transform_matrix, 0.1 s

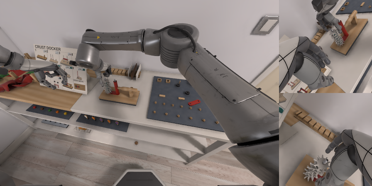R 627 220 144, 3 6 -100, 99 -16 1, 48, tips 11 7 134, 16 95 135, 7 47 80, -11 43 71. L 511 407 203, 0 0 -100, -78 62 0, 30, tips 15 -28 135, 26 -74 136, 7 -74 135, -11 -44 71. Base. Head 0 46. Camera 136 4 531, 70 0 -72, 0 -100 0
right matrix: 0.161 0.987 0.026 0.627 0.985 -0.162 0.065 0.220 0.068 0.015 -0.998 0.144; gripper: 0.048; thumb: 0.011 0.007 0.134; index: 0.016 0.095 0.135; middle: 0.007 0.047 0.080; ring: -0.011 0.043 0.071
left matrix: -0.624 -0.782 0.001 0.511 -0.782 0.624 -0.003 0.407 0.002 -0.003 -1.000 0.203; gripper: 0.030; thumb: 0.015 -0.028 0.135; index: 0.026 -0.074 0.136; middle: 0.007 -0.074 0.135; ring: -0.011 -0.044 0.071
base: 0.000 0.000 0.000
head: 0.002 0.797

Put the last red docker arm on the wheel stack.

right matrix: 0.161 0.987 0.026 0.626 0.985 -0.162 0.065 0.221 0.068 0.015 -0.998 0.148; thumb: 0.012 0.007 0.134; index: 0.016 0.096 0.135; ring: -0.011 0.044 0.071
head: 0.003 0.797
